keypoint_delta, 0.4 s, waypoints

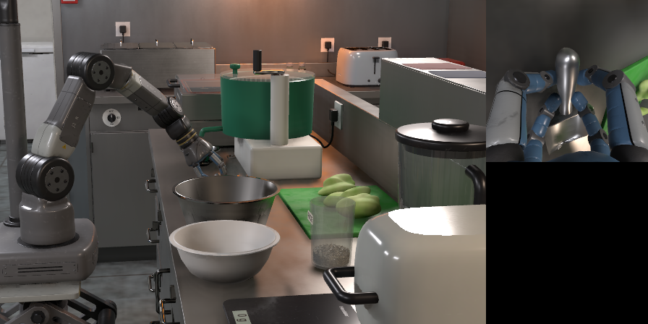R -66 545 2135, 59 81 1, 63 -46 -63, 23, tips 0 -21 122, 21 0 122, 0 15 122, -18 0 122. Camera 1456, 0 23 97, 100 0 0

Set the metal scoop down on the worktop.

R500502500510493491491507510t499513494i485505493m493481489r520504489
